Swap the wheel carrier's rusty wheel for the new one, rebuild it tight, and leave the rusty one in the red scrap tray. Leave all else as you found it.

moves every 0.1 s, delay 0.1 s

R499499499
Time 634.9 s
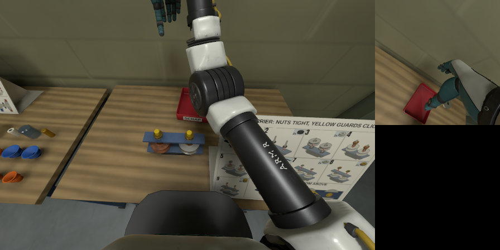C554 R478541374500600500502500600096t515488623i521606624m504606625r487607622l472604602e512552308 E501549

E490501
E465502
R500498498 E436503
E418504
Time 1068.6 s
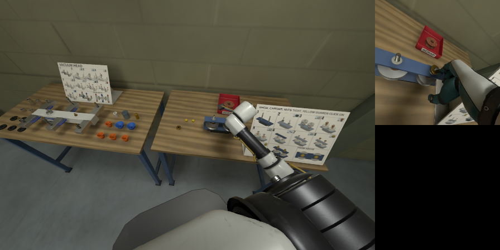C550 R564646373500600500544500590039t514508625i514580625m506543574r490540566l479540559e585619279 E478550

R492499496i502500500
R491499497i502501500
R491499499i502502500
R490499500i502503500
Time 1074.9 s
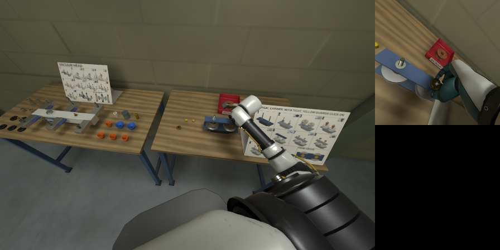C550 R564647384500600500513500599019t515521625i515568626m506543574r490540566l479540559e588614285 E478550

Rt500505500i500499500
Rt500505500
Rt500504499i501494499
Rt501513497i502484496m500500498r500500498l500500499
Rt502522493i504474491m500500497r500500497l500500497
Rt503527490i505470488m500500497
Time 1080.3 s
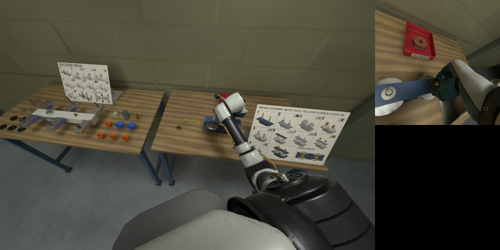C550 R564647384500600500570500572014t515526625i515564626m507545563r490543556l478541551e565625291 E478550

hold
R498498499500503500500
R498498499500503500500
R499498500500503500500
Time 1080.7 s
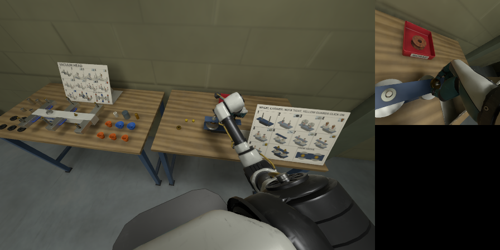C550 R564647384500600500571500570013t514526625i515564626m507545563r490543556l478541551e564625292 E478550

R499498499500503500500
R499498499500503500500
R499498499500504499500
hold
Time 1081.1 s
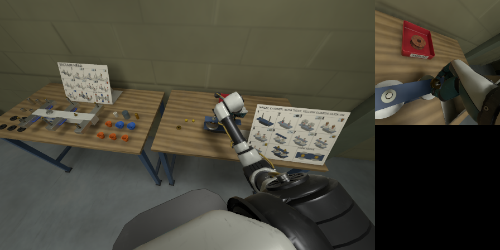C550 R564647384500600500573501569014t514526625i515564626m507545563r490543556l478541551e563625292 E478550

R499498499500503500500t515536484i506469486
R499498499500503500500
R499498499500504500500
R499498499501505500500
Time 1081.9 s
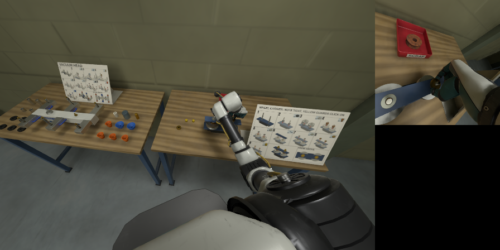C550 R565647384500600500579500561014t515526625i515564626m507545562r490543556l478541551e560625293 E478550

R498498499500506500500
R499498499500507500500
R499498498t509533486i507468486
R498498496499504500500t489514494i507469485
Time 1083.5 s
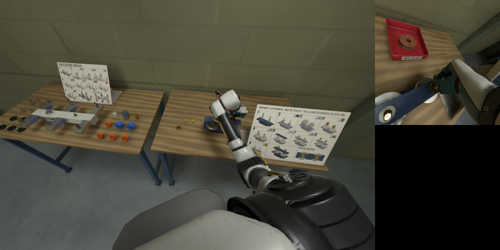C550 R565646384501600501585499553000t526558615i516556625m507545562r490543556l478542551e557625295 E478550

Rt492494504i504480492
Rt491490505i503484494
Rt490488506i502487496
Rt491486506i502489496
Rt491485507i502490497
Rt490484507i501491497m500499501r500500501l500499501
Rt490484507i501492497m500499502r500500502l501499502
Rt490483507i501493498m500499503r500499502
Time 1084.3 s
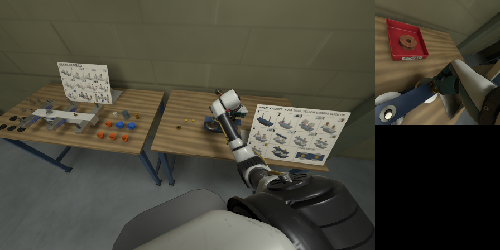C550 R565646385501600501585499553000t525556616i516558626m507545562r490543556l478542551e557625295 E478550

Rm500499503r500499502l501499502
R498500497t490482507m500500503r500499502l500499502
R499500498i501493498m500500503r500499502l500499502
R500499499r500500502
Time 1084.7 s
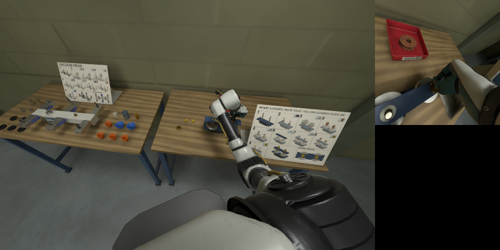C550 R565646385500600501585499553000t525555616i516558626m507544566r490542559l479541553e557625295 E478550

R500498500m500500502r500500502l500500501
R499495499
R499492498t491486506l500500501
R499489498
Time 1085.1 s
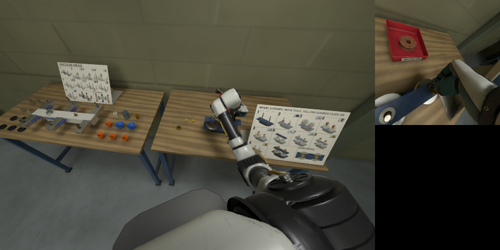C550 R566645386500600501585499553000t523550619i516556626m507544569r490541561l478540555e558624297 E478550

R499486498
R500484497t495495502m500500501
R500498498500500500500
R500504499
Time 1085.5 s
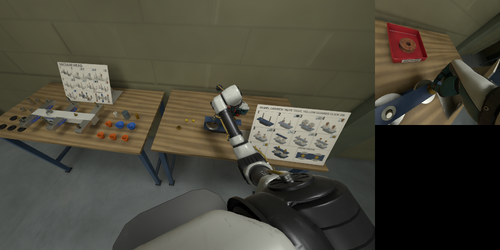C550 R566640386500600501585500553000t519539623i517553625m507544569r490541562l478540556e559623298 E478550

hold
hold
hold
R500505499
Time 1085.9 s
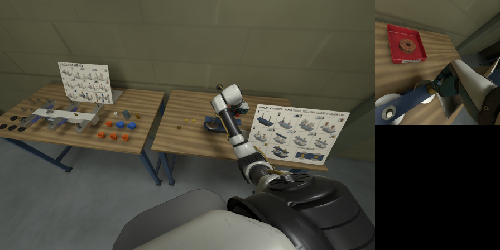C550 R566640387500600501585499553000t517539623i517552625m507544570r490541562l478540556e559623299 E478550

R500502498
R500499498
R500496498
R499493499
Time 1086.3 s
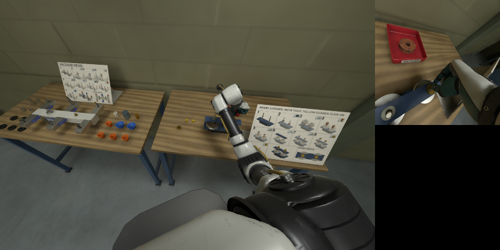C550 R566640386500600501585500553000t517539624i517552625m507544570r490541562l478540556e559623299 E478550

R498493499
Rr500499501
Rt499504501i500499501m499500504r500499505l501499504
hold
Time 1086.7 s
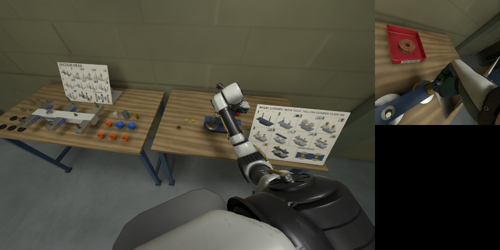C550 R566638386500600501585500553000t516538624i517552625m507544570r490541562l478540556e558622299 E478550

R500498499t499505500i500498500
Rt500504498i501495498r500500499l500501500
Ri501496499m500500499l500500499
R500497498t500504499i501495499m501500498r500500498l500500498
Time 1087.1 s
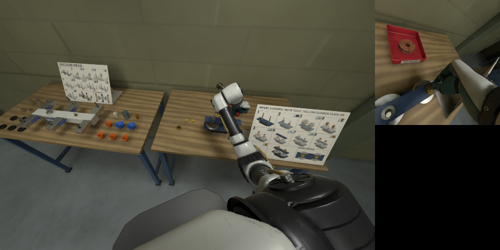C550 R566638386500600501585500553000t515540625i516552626m506544574r490540566l479539559e558622299 E478550

Rt500504499m501500497r500500498
hold
Rl500500499
Rr500501499
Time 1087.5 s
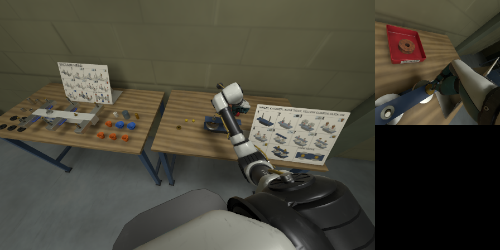C550 R566638386500600501585500553000t515540625i517552626m507544571r490540563l479539558e559622299 E478550

hold
R493496499500498500500t500502499i500499499
R483493500500493500500t500492500i499509501m500500501r500500501l500500501
R474491501500489500500t500480500i498521501m499500503r499500502l500500502
R469490501500487500500t500477500i498524500
R467492501500487500500r500500502l500500502
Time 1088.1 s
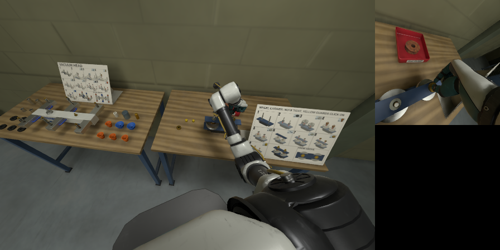C550 R560636386500600500580500560005t515532625i516561626m506544572r490541564l479539558e555623300 E478550

R465493501500486500500
R462496500500485500500r500499501
R460498500500484500500
R459501501500484500500
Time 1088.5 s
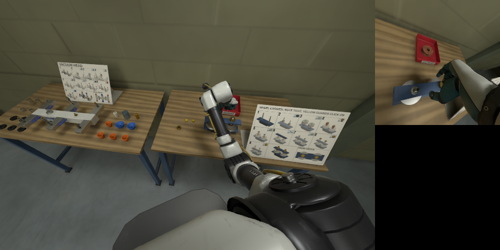C550 R546634387500600500566500575029t515516624i515577626m506544574r490541566l478539560e544625299 E478550

R457503501500484500500
R455507500500485501500
R454510500501485501500
R455513500501486500500
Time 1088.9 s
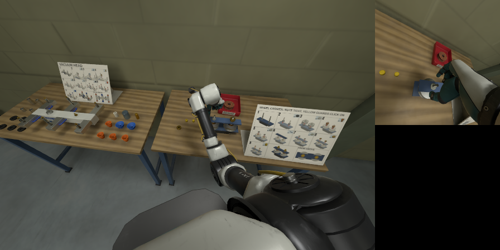C550 R529636387500600500547500588030t515516624i515577626m506544574r490540566l478539560e531627297 E478550

R455514500500487500500
R457516500500488500500
R458519501500489501500
R461521501501491501500
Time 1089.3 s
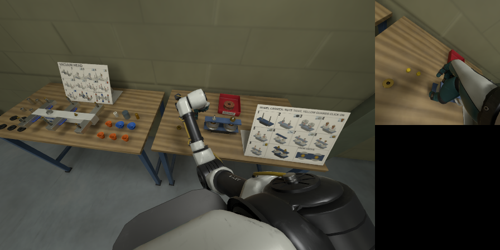C550 R510642388500600500529500596030t515516624i515577626m506544574r490540566l478539560e519627293 E478550

R464522501501492500500
R467523500500493500500
R470524501500494500500
R474524501501496501500
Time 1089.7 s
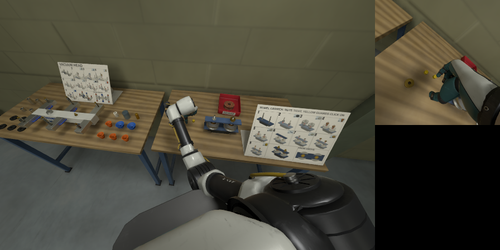C550 R495652389500600500517500598030t515516624i515577626m506544574r490540566l478539560e510626290 E478550

R478525501501497500500
R480525500500497500500
R484524499500497500500
R489518499
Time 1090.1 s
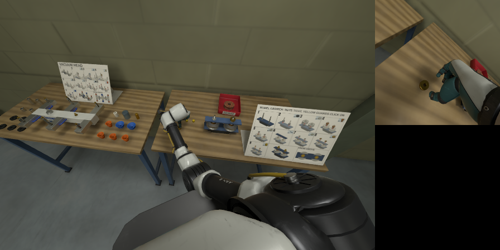C550 R485664389500600499512501599030t515516624i515577626m506544574r490540566l478539560e506625289 E478550

R494508498501499501500
R498500499
hold
hold
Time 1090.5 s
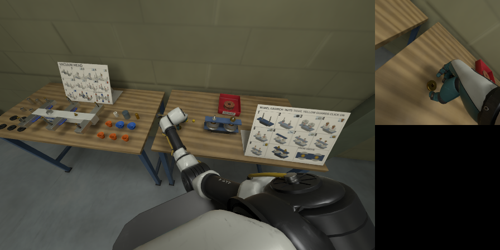C550 R483669389499600500510500600030t515516624i515577626m506544574r490540566l478539560e506624289 E478550

hold
R500501499
R500504498
R500506498
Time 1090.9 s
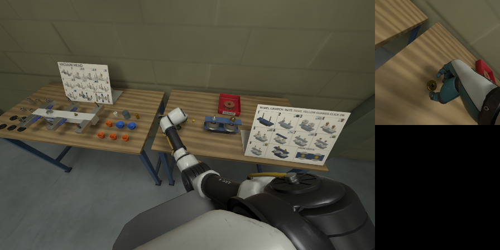C550 R483669390499600500510500600030t515516624i515577626m506544574r490540566l478539560e506625289 E478550

R499506498
R499506498
R499506498
hold
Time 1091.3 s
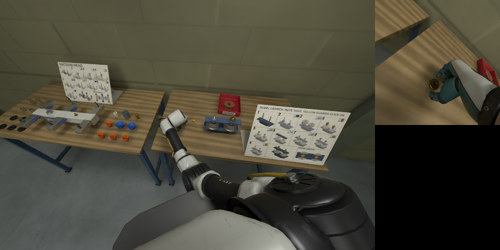C550 R483673389499600500510500600030t515516624i515577626m506544574r490540566l478539560e506625289 E478550

hold
hold
Rt500506500i500494500
hold
Rt500506500i500494500
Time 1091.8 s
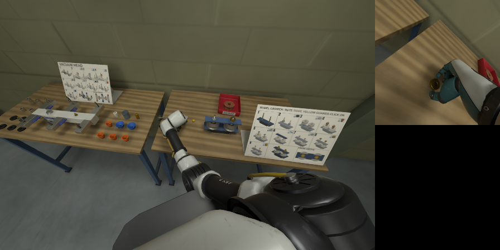C550 R483673389499600500510500600028t515517624i515576626m506544574r490540566l478539560e507625289 E478550

Rt500505500i500493500m500500501
Rt500504500i500494500
Rt500504500i500493500
Rt500505500i500493500
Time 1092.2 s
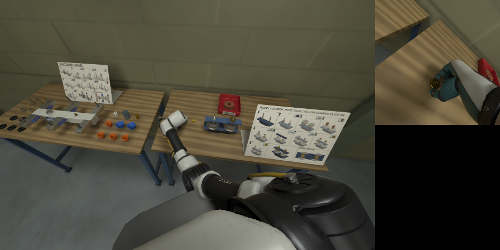C550 R483673389499600500510500600017t515524625i515568626m506544574r490540566l478539560e507625289 E478550

Rt500502499i500496499
Rt501506499i501493498m500500498r500500499l501500499
Rt501509498i502490497m500500497r500500497l501500497
Rt501510498i501491498m500500497
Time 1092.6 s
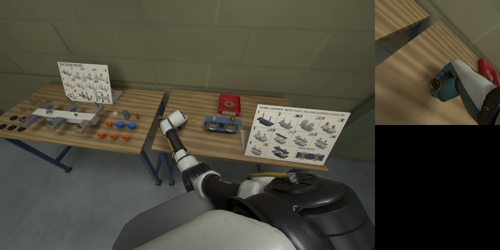C550 R483673389499600500510500600015t515524625i515565626m506544573r490540565l479539559e507625289 E478550

Rt501511498i501490498m500500497r500500497l501500497
Rm500500497r500500497l501500497
Ri501490497m500500497
Rm500500497r500500497l500500498
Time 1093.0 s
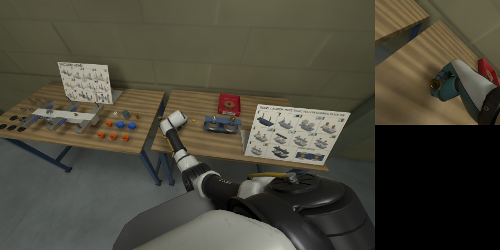C550 R483673389499600500510500600015t515525625i515565626m506544570r490540561l479539555e507625289 E478550

hold
Rt500510498m500500497r500501497l500500498
hold
Rm500500497l500501498
R500497499
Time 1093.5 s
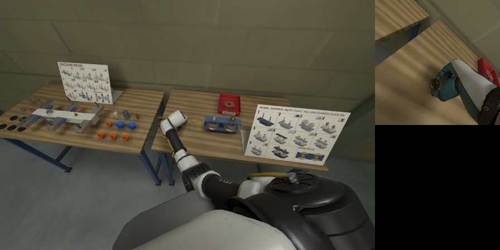C550 R483673389499600500510500600015t515525625i515565626m506544566r490540558l479539553e507625289 E478550

R500489499500499499500m500501498r500501499l500501499
R500479499500498499500
R501471499500497500500
R504469498500496500500r499502499l500501499
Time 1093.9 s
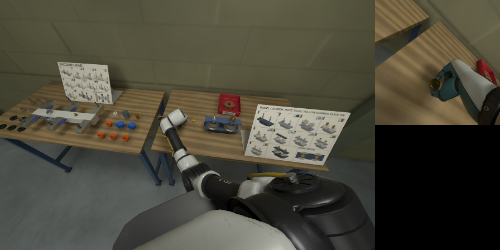C550 R483670389500600500509500600015t515525625i515565626m506545563r490541557l478541551e506625289 E478550

R509469498500495500500
R513471498500494500500
R519471499500492500500
R523472499500490500500
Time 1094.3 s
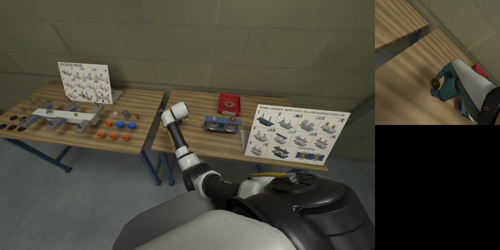C550 R486658389500600500502500600015t515525625i515565626m506545563r490543556l478541551e508625289 E478550

R527473498500489500500
R531474497500488500500
R533476497500487500500
R534478497500486500500
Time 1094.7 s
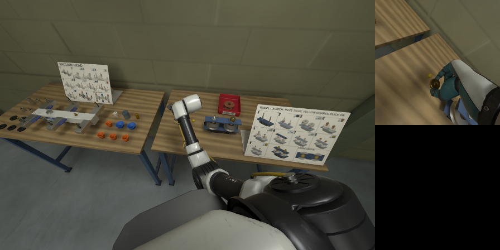C550 R498647389500600500486500599015t515525625i515565626m506545563r490543556l478541550e518627292 E478550

R535480497500485499500
R534482498500485500500
R533485498499486500500
R533488497499487500500
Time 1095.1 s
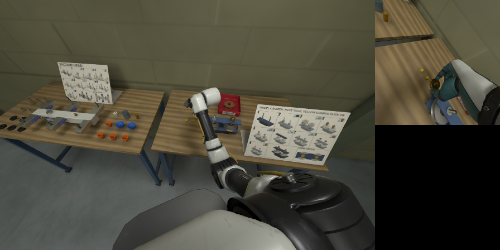C550 R512640388500600501466499594015t515525625i515565626m506545563r490543556l478541550e536627296 E478550

R533492497500487500500
R532495497500488501500
R530498497500489500500
R528500497500490500500
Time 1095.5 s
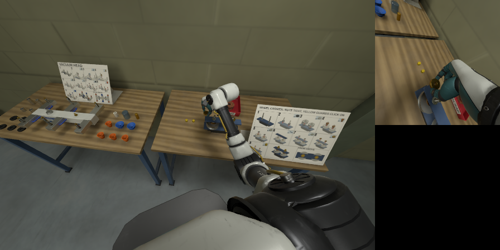C550 R526637387500600500449500586015t515525625i515565626m506545563r490543556l478541550e558623298 E478550

R525501498500491500500
R522501498500492501500
R513500499
R505499499500498500500
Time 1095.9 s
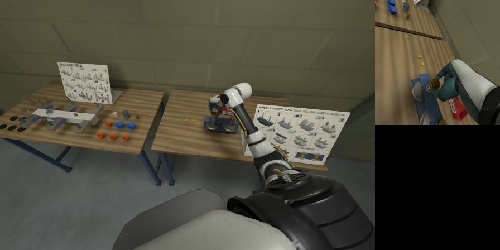C550 R536638387500600500438500578015t515525625i515565626m506545563r490543556l478541550e574616297 E478550

hold
hold
hold
hold
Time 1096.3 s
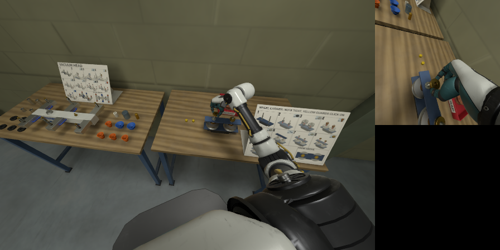C550 R538638387500600500436500577015t515525625i515565626m506545563r490543556l478541550e576615297 E478550

hold
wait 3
R498499499
hold
hold
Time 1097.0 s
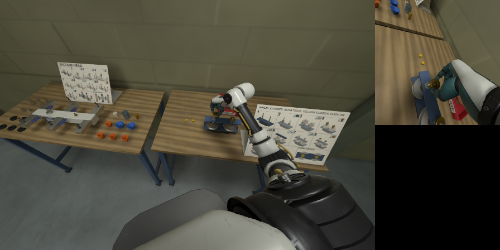C550 R537638387500600500436500577015t515525625i515565626m506545563r490543556l478541550e576615297 E478550

hold
R498498499
R496498499
hold
hold
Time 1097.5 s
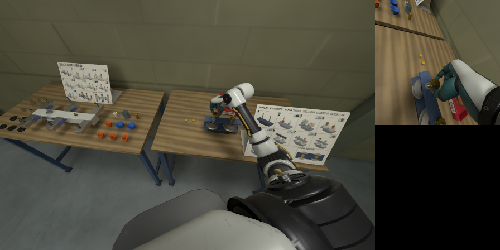C550 R537638387500600500436500577015t515525625i515565626m506545563r490543556l478541550e575616297 E478550

hold
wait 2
R499499499
R499500499
R499500499
